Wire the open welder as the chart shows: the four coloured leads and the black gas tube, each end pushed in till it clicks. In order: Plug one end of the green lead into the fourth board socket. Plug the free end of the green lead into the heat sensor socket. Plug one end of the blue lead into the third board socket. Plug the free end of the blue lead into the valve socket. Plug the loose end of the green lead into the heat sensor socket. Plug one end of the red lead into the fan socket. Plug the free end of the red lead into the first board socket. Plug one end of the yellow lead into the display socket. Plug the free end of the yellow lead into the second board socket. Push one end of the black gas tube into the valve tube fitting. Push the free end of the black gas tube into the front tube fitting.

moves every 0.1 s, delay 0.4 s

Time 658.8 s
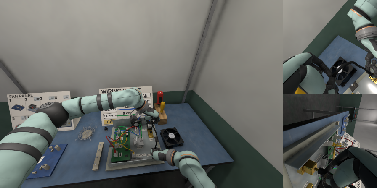C535 R521638315492565576401501489000t512531603i513550604m505538553e583628228 L515603331500600500401500489000t515468591i516454591m505463553e424560306

R500501499 L500501499
R500503499 L500501499
R500504499
R501505499 L500500500
R501506500 L500501500
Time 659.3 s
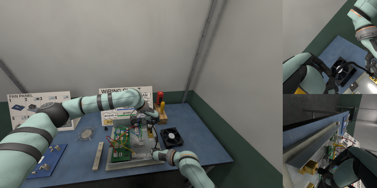C535 R521638315492565576401501489000t512531603i513550604m505538553e583628227 L515603331500600500401500489000t515468591i516454591m505463553e424560306

R501508500500498499500
R501509500500495499500
R502509501499493500500
R504508502499492499500
R503507502499491499500e513495511
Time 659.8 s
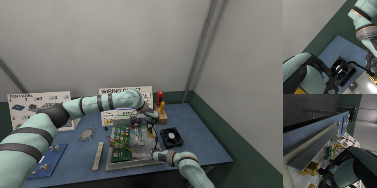C535 R520639315492564576401501489000t510531603i513550604m505538553e584628227 L515604331500600500401500489000t515468591i516454591m505463553e424561306

R501506502500492499500
R500504501500499499500
R500504501499507499500
R499504500499511499500
R499503501500512499500
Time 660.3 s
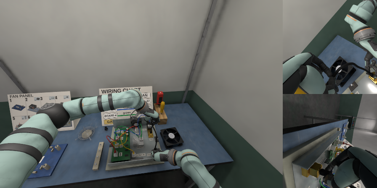C535 R521641315481564574403500475000t508531602i513550604m505538553e591625232 L515604331500600500401500489000t515468591i516454591m505463553e424561306

R499500501
R499497500t508521491i504480491
R500497500
R500498500500501500500
R500498500
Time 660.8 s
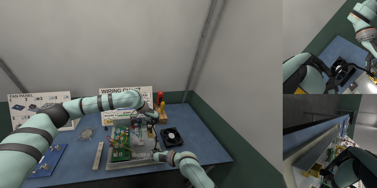C535 R521641315491565576401501488000t508531603i513549604m505538553e584628227 L515604331500600500401500489000t515468591i516454591m505463553e424561306

Rt505522490
hold
R500498500
R500497500
R500496500
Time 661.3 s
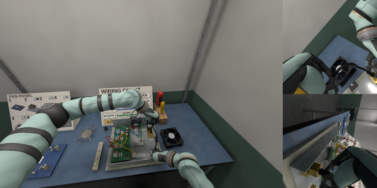C535 R520640314492565576401501489001t510530603i513549604m505538553e583628226 L515604331500600500401500489000t515468591i516454591m505463553e424560306

hold
Rt503522490
hold
hold
R500498500 L502498500
R500499500t502517493i503485494 L505497501
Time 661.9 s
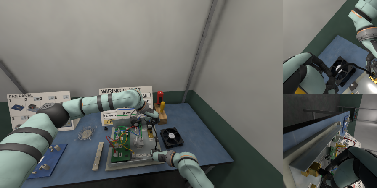C535 R520640315493565576401501489001t510530603i513549604m505538553e584628226 L515604331500600500401500489000t515468591i516454591m505463553e424560305

Rt501506498i501495498 L507497501
R500498499t501499500i500501500 L506498501
R500496496t500499500i499501500 L503498500t501497498i501502498m500500502
R500493492 Lt500499499i500500499m500501506
R501491490t500499500i499500500 L500498498t500507500i499492500m500501507
R502490490t500497500i500502500e500500494 L500497498t500503500i499497500m500500505
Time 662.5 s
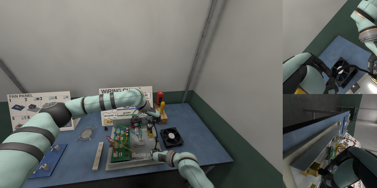C535 R520640315492565576401501490003t510529603i514551604m505538553e584628227 L518603332500600500401500489000t515468591i516454591m505463553e426560306

R508488492t501489501i500510501m500498503e505499496 L500492499t500509500i499491500m500500502
R515485495t502494501i500506501m500498504e513496499 L500487500t500505500i500497500m500500502
R522483500t502491501i500510501m500499507e520493504 L500482500t499508500i499493500
R526482504t501497500i499504500e524490508 L499478499t499503500i499497500m500500502
R528482506t501493500i500508500m500501505e525488509 L495479496t499507500i499492500
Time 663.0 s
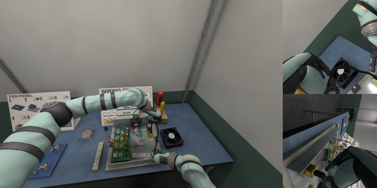C535 R522636310492565576401501489009t510525604i513554605m505537554e585627223 L518601332500600500401500489004t515473590i515448591m506463560e427559306

R528483507t501498500i500502500e525487508 L489481493t500503500i500497500
R528483506t500493500i500507500e525486507 L481484491t499507501i499493500
R528483506t500497500i500503500e525485506 L474486490t500503500i500498500
R524485505t500493500i500507500e520487504 L469487488t498507501i499493500
R518488503i500503500e514490502 L465488487t500502500i500498500
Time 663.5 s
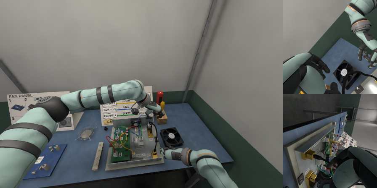C535 R537627313492565576401501489023t513516604i513565605m505536562e598622226 L516591330500600500401500489018t514482590i514439591m505464562e424553306

R510493501 L463489486t499506501i499494501
L463489486t499502500i500498500
L469490488t500504501i500496501
L477492491t500503501
L488495494
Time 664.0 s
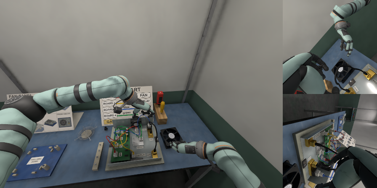C535 R548620315492565576401501489033t512509604i513571605m505537562e608615228 L499585324500600500401500489027t513488591i513433592m505464562e407549299

hold
L500499499
hold
hold
hold
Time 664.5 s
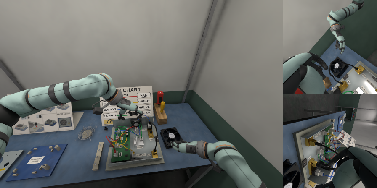C535 R548620315493565576401501490033t512508604i513571605m505537562e608615228 L489582320500600500401500489033t513492592i513429593m505464562e399547294

hold
hold
hold
hold
hold
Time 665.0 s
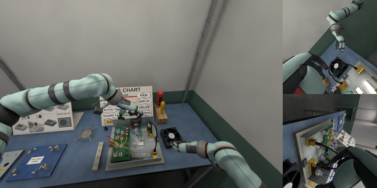C535 R548620315493565576401501490033t512508604i513571605m505537562e608615228 L489582320500600500401500489034t513492592i513429593m505464562e399547294

hold
hold
hold
hold
hold
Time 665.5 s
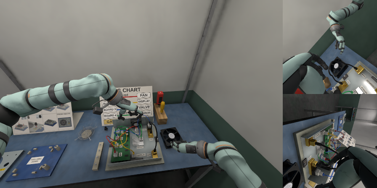C535 R548620315493565576401501490033t512508604i513571605m505537562e608615228 L489582320500600500401500489034t513492592i513429593m505464562e399547294

done
